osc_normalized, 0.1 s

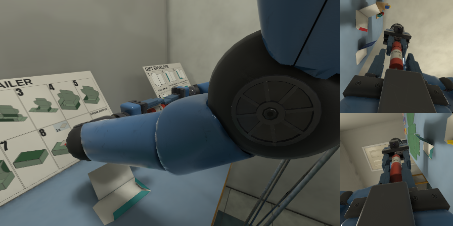R 432 -17 160, 0 100 -1, 0 -1 -100, 26. L 429 17 160, 0 -100 0, 0 0 100, 51. Base. Camera 131 363 321, 55 -75 -35, -81 -59 -2

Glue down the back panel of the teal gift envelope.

[0.000, 0.000, 0.000, 0.000, 0.000, 0.000, 1.00, 0.000, 0.000, 0.000, 0.000, 0.000, 0.000, 0.77, 0.000, 0.000, 0.000]
